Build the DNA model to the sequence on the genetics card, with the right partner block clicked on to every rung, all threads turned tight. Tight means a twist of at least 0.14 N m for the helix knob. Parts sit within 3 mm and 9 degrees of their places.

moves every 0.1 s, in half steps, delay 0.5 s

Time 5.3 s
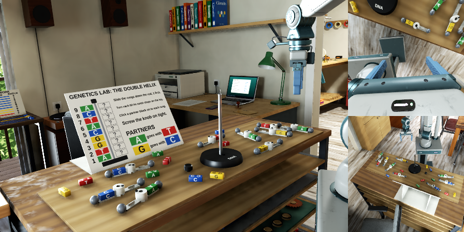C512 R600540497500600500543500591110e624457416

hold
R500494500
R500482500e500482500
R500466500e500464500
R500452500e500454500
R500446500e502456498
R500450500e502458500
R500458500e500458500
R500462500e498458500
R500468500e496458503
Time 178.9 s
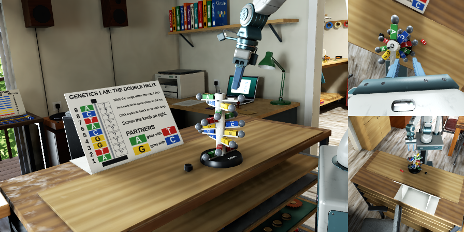C512 R550539511475597506526501597036e599440437

R481606547502456500500
R481594535500464502500
R485570524500474502500
R488548516502482500500
R491528507502488500500
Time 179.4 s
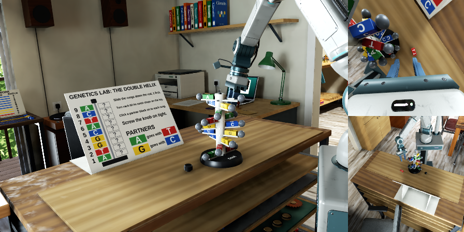C512 R549566532475597494479500598036e581456467

R494518503
hold
hold
hold
R502516500500506500500
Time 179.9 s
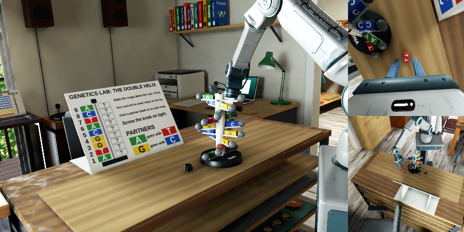C512 R545584538477597489457500590036e576469480

R504534501500512500500
R502550502500512500500
R500552500
R500544498
R500530500
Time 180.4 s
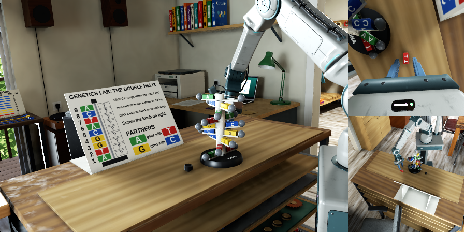C512 R545586539477597489458500591036e576470481

hold
R500504500
R500500500
R500500500500500500464
hold
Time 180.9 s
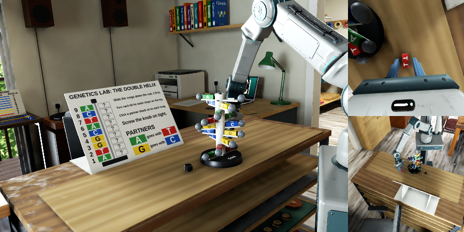C512 R545597539476597490463500593036e575475486

hold
hold
hold
hold
R500484500
R502466498500502500500
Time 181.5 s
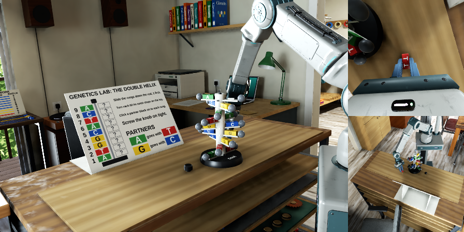C512 R545598539476597490463500593017e575475486

R509434493500508500500
R518410483500516500500
R528390470500530500500e523422424
R534386455500540500500e529416407
R530384443498546500500e537418395
R523386438498546500500e542426389
R510390432498546500500
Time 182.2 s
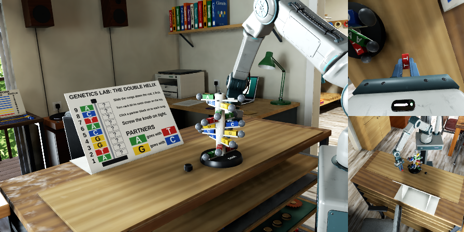C512 R546588538476597492467500594017e578467480

R499392423498546500500
R486400417498546498500
R477412414498544498500
R470436419498538500500
R469458428500532500500
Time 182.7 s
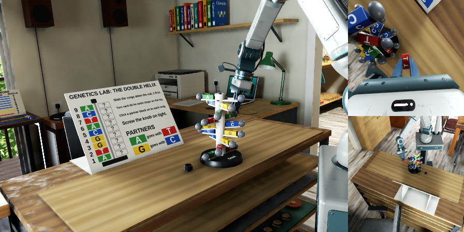C512 R554558525474597502504499600017e588447452

R473480443500524500500
R480492458498516500500
R488498475498510500500
R492500487
R497500494500502500500
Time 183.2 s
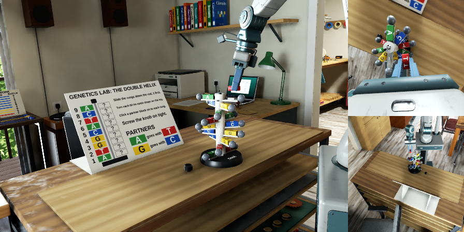C512 R549535504476597511541500591017e607438430

hold
hold
hold
hold
R500510500502500502500
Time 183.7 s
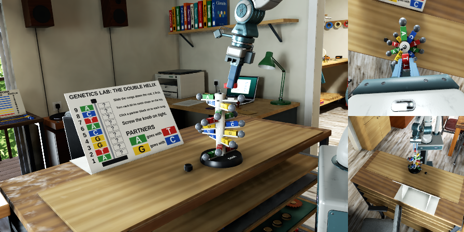C512 R545534496478597513551500586017e610438428

R502522500503500504500
R502530500503500504500
R500534500
R500530500500500502500
R500524500
R500518500
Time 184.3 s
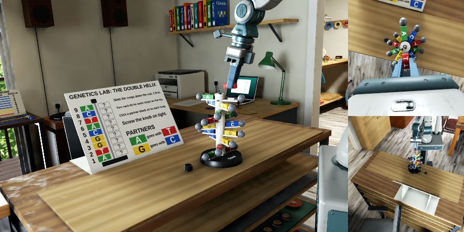C512 R545535496477596514551500586017e610438428

R500514500
R500508500
hold
hold
R500506500
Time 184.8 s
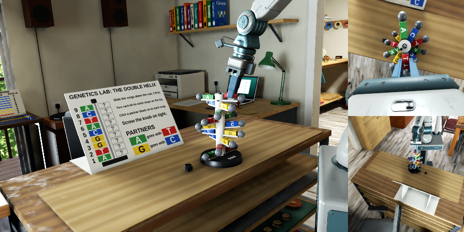C512 R545543496475596515551500586017e606438429

R500508500
hold
hold
R500510500
R500512500
hold
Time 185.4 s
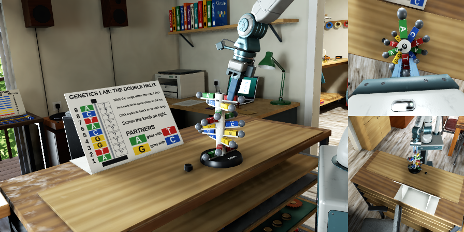C512 R545544496475596515551500586017e606438430

R500512498
hold
hold
R498500502500500500500
hold
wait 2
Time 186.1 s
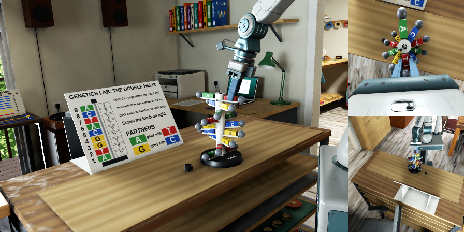C512 R545544496474595516552500586017e606438430

R500500500
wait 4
R500500500500500500529
hold
hold
hold
R504496497500500498500
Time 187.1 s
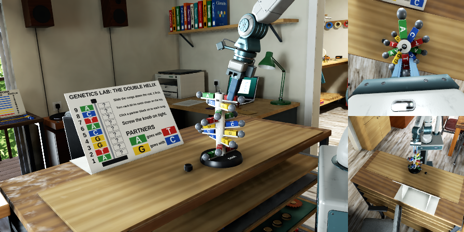C512 R545544496474595516552500586017e606438429

R509486495497500496500
R507468491497506496500
R499448490497518494500
R472452486495536493500
R436478475490556489500
